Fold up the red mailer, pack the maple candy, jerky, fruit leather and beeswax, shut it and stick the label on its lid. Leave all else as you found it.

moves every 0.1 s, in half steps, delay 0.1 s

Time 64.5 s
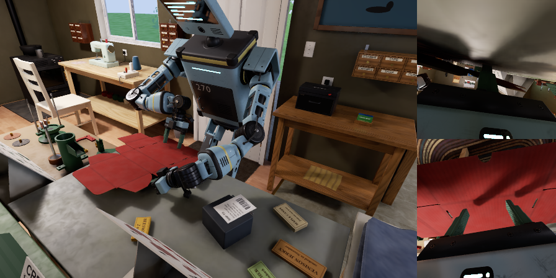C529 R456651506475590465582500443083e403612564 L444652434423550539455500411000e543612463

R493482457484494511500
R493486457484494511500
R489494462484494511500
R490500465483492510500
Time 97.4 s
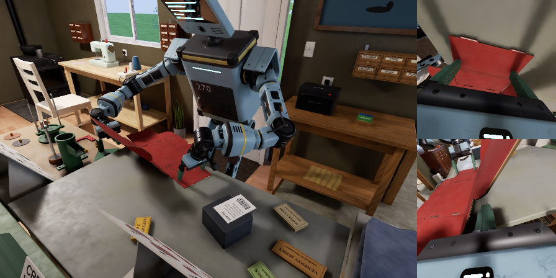C529 R396645498569532436432500427000e388606601 L484655454476593529424500435110e572606457

R528502467494498493500
R517502477
R515498491
R518492504501502498500
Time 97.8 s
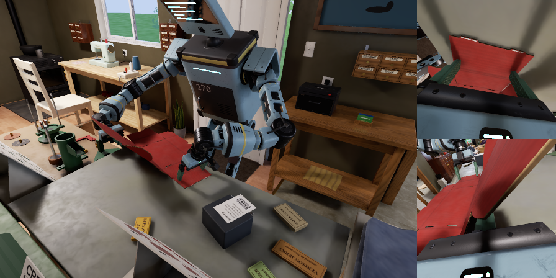C529 R403644492572526436434500425000e389609596 L484655454476593529424500435110e572607457

R516488509
R514484508500502500500
R514484508
R515488511
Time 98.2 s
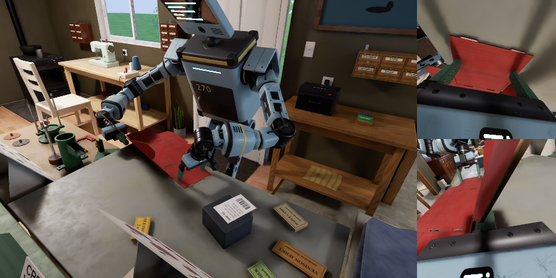C529 R407641494571526435432500426000e388607601 L484655454476593529424500435110e572607457

R517488512500502500500
R517488512
R518490514
R519494515503500499500
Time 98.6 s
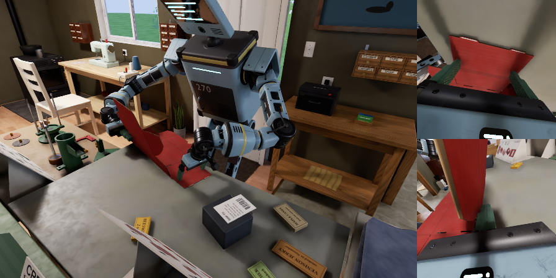C529 R411638497570526434432499427000e387606606 L484655454476593529424500435110e572607457

R521496516
R520496513
R518498513500502500500
R519502511
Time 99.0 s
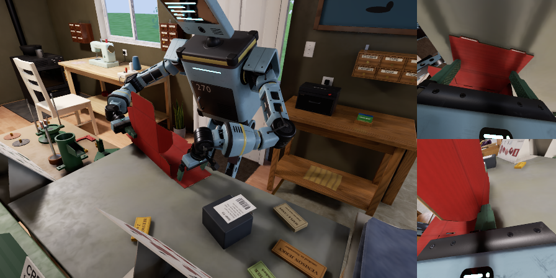C529 R416636501570527434431500427000e387604612 L484655454476593529424500435110e572607457

R517504512e497490516
R517504512
R518506513502500501500
R518508514
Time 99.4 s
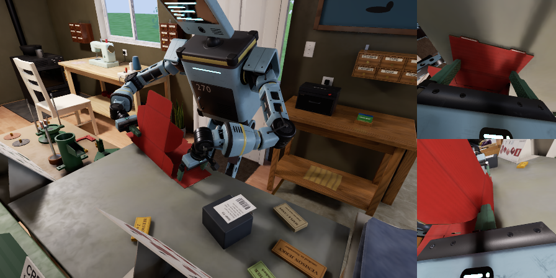C529 R420636504569527433431500428000e387602615 L484655454476593529424500435110e572607457

R518508514
R518510513503500499500
R518512513504502502500
R517516512505502504500
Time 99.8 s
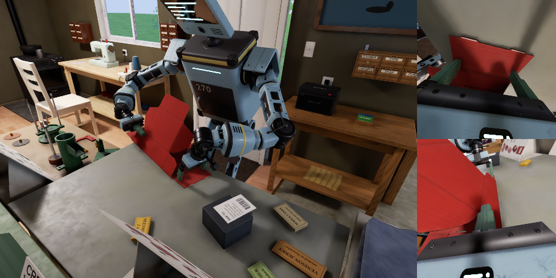C529 R424637508569528433430500428000e387602619 L484655455476593529423500436110e572607457

R510512507
hold
L500538500498498499500
hold
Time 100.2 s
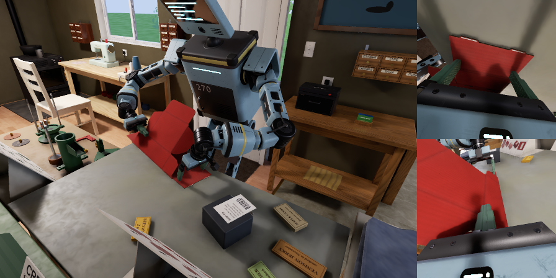C529 R427639510567530433429500429000e387601621 L484655455476593529423500436110e572607457

hold
R499504497504500502500
R502508501505500502500
R505512502505500502500
R506514505505500504500
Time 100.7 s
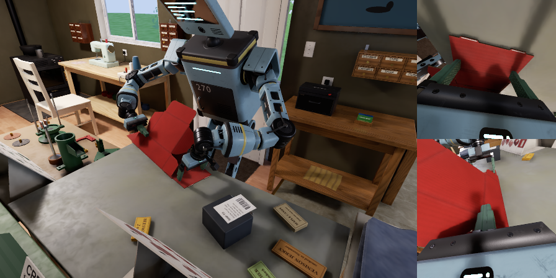C529 R427640510567533433429500429000e387600621 L484655455476593529423500436110e572607457

R506512505505500504500
R506514505506500505500
R508516506507500503500
R497502497500500500500
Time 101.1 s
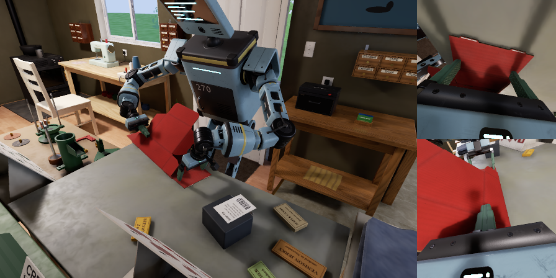C529 R428641511565537433428499430000e386599621 L484655455476593529423500436110e572607457

R495500496499498497500
hold
hold
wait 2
R489496491498496495500
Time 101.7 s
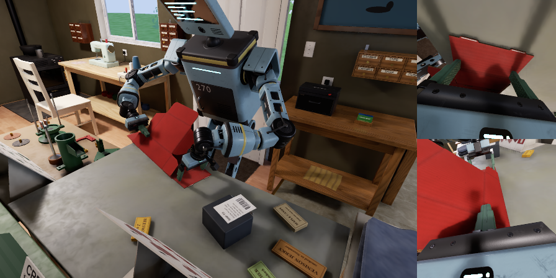C529 R428640511565535433428499430000e386599621 L484655455476593529423500436110e572607457

R478488481495494491500
R467484472493496490500
R456488465494498493500
R448498464501498498500
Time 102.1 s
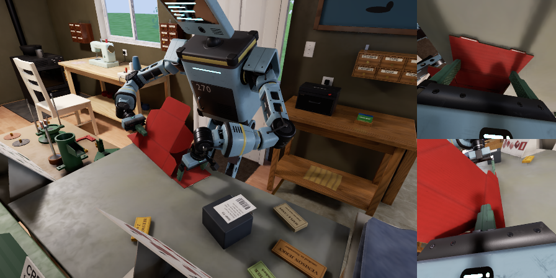C529 R424637508569529434431501428000e387601619 L484655455476593529423500436110e572607457

R447504466503498503500
R448510470506500507500
R448516474509500509500
R445522486510500511500
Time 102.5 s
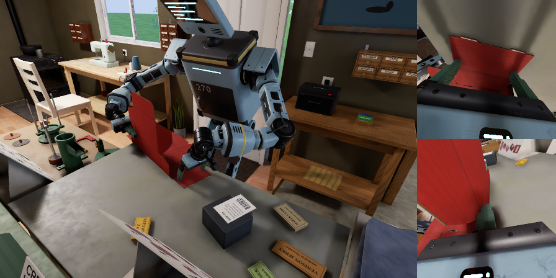C529 R413637502570531435432501427000e386603611 L484655455476593529423500436110e572607457

R446528498511498514500
R448534508514498513500
R452536514514498513500
R465538524515498515500e492482503
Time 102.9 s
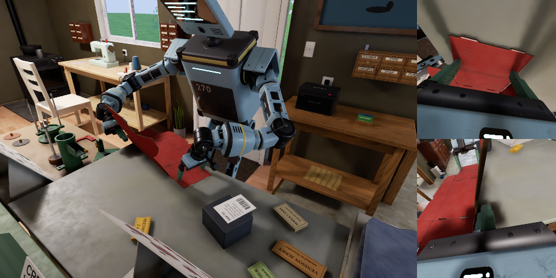C529 R402643502567542440433501426000e385601607 L484655455476593529423500436110e572607457

R482540531514498517500
R490530526511498514500
R494522517507498508500
R497512507505498504500
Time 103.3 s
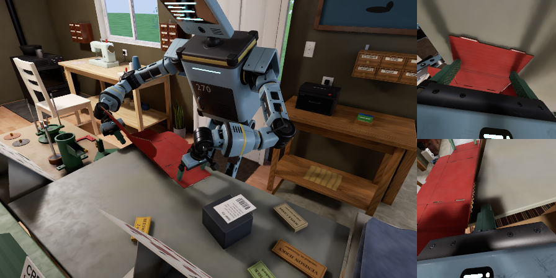C529 R397650508563555445434501425000e384598609 L484655455476593529423500436110e572607457

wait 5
R500502496
hold
R500502496
hold
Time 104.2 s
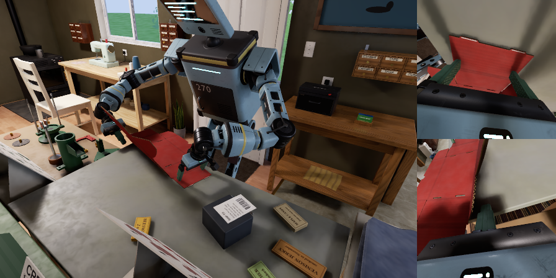C529 R397651509562558447435501424000e384598609 L484655455476593529423500436110e572607457

hold
R513502510
R530500522
R533494528501502498500
R532490525501504498500
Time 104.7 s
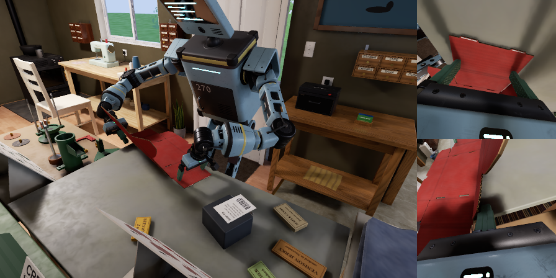C529 R400651512562558447434501424000e384597613 L484655455476593529423500436110e572607457

R530492520500506500500
R530496516500506500500
R528498510
R527494503501504498500
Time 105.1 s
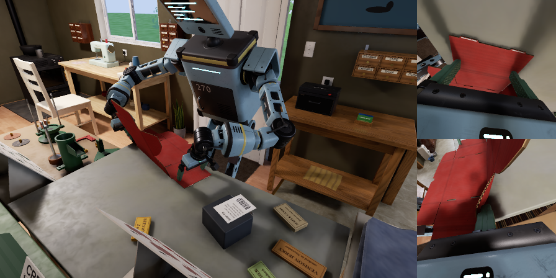C529 R408649517560557444431501427000e384594621 L484655455476593529423500436110e572607457

R528492497501504498500
R529492493502504501500
R531492490502506501500
R531490485500506500500
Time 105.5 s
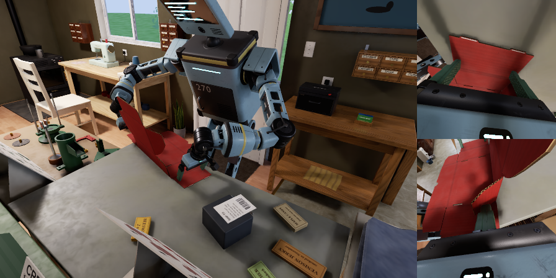C529 R414647518558558442429501430000e384592623 L484655455476593529423500436110e572607457

R529492480500504500500e496496489
R528494477501504498500
R523496473501504498500
R519496473500504500500
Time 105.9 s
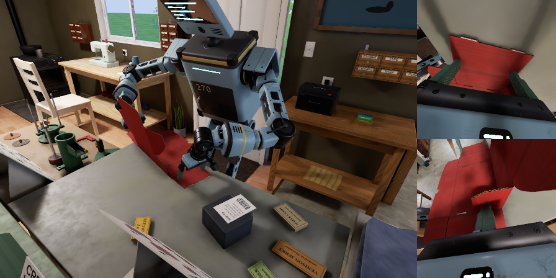C529 R421645515555558440426501433000e383591621 L484655455476593529423500436110e572607457

R514498473500504500500
R510500474500504500500
R508502473500504500500
R507502475500504500500
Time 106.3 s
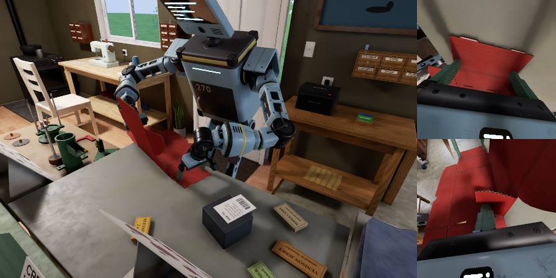C529 R424644510553558438424501435000e383593617 L484655455476593529423500436110e572607457

R503504484
hold
hold
hold
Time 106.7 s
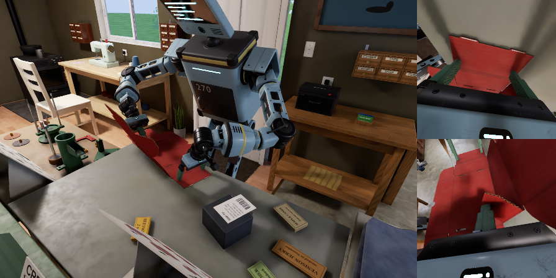C529 R425644507552557437423500437000e383594615 L484655455476593529423500436110e572607457

hold
hold
hold
R497504497
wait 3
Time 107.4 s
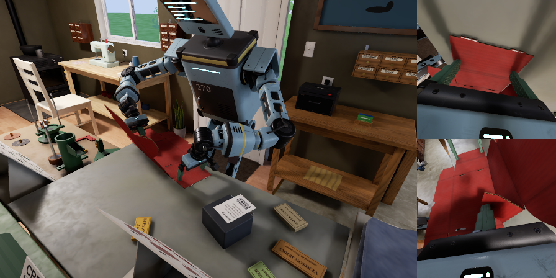C529 R425644507552557437423500437000e383594615 L484655455476593529423500436110e572607457

R498502504496496505500 L501524498
R501500513491490511500 L501510498
R503498523486484518500 L501490498
R505496528481480522500 L500470500
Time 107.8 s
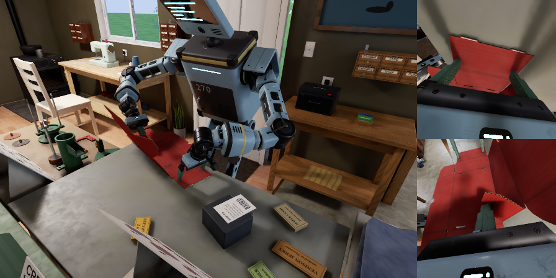C529 R425644508552557437425495434000e383593617 L484655455476593529423500436110e572607457

R506496531479478523500 L497460503499502502500
R507498534479478523500 L494468508497508501500
R507498534479478521500 L491482511496514498500
R503498532479478521500 L488494512496518500500
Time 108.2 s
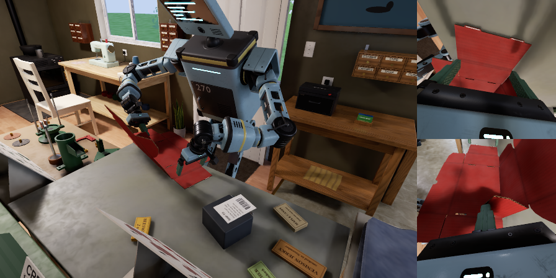C529 R426643515552557436439472426000e384591624 L483648455476593528422499437110e571605456

R503502532479480523500 L485500513496518500500
R503502532477482522500 L485500515496520500500
R501502533476482520500 L485500515496520500500
R501502533476480520500 L485502515494520499500
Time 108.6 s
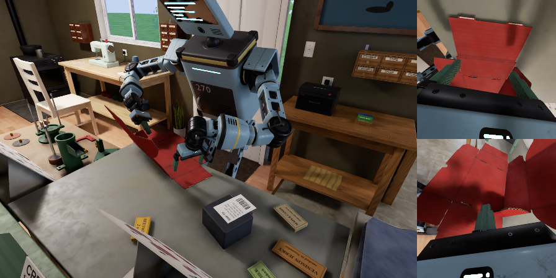C529 R427643522552555435458450424000e385588631 L480647458480594528414497449110e567604455

R501502533475480522500 L485500513494520499500
R501502531475482522500 L485498513496520500500
R501504531476482520500 L485500513496518500500
R502504534476480520500 L485500513495518502500
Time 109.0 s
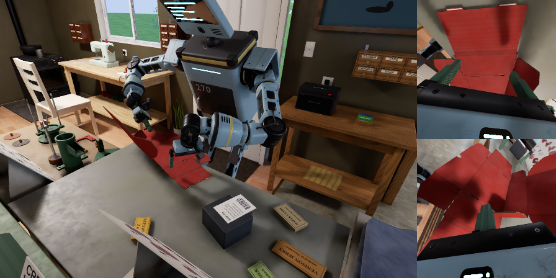C529 R427643530553551432478431431000e387585638 L477646461485595527407495463110e561604455

R501504533473480521500 L485500513495520502500
R501504533473480521500 L485500513494520499500
R503504532475482522500 L485500515494520499500
R507506529474484523500 L485500513496520500500
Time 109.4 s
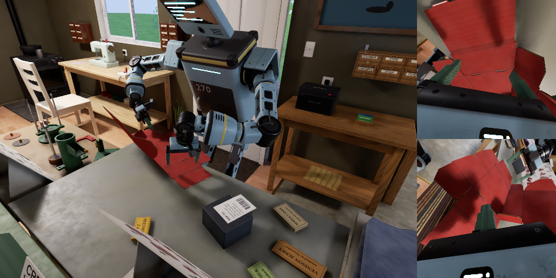C529 R427644537556546431499417444000e389582643 L474646464488596524403493477110e557603455

R509510528472486523500 L485500513496520500500
R508510526472488523500 L485500513494518499500
R507508518479492517500 L488500512496514500500
R506506511488494512500 L492500507497510501500e492492499
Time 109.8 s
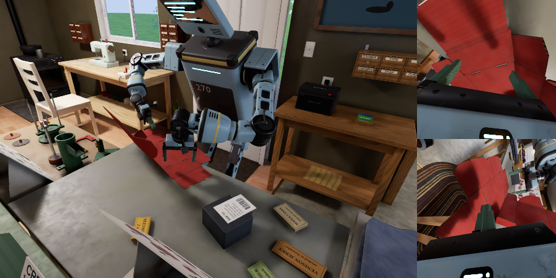C529 R429645543556541428519409463000e391579646 L470646467491597522401493493110e552603456

R507504510490494509500 L496500505497506501500
R507504510490494509500 L496500505498506499500
R505504509490496509500 L496502505498508499500
R505504509489496510500 L493500506497508501500
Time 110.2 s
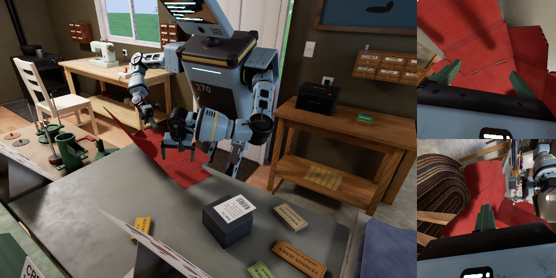C529 R430646546556539427527408472000e391579647 L469646468493598521400493499110e550602455

R507506514486494511500 L492502507497510501500
R508506517483492514500 L491502509497512501500
R509508519482492516500e525520528 L491502509496514500500
R512508523478490519500e536530538 L488502512496518500500
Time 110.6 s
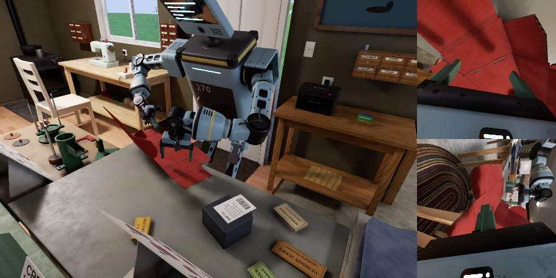C529 R431647548556536425537408483000e394581651 L467646470494598519401492507110e547601456

R514510528473490521500e548538544 L487504514496518500500
R511510529472490523500e558546546 L486504516496518500500
R512508527472488523500e567552545 L485504515494520499500
R512510527472488523500e572552541 L486506516494520499500
